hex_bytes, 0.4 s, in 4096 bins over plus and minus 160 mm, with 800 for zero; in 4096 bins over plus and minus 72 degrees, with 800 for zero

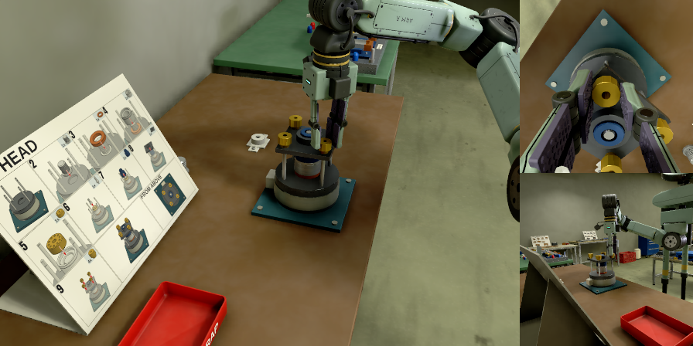R 122 459 825, 0 100 0, -92 0 -38, 26. Base. Camera 643, 0 55 84, 100 1 0

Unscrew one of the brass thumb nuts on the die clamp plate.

8057FA7FC7FE8022C7D96800800800
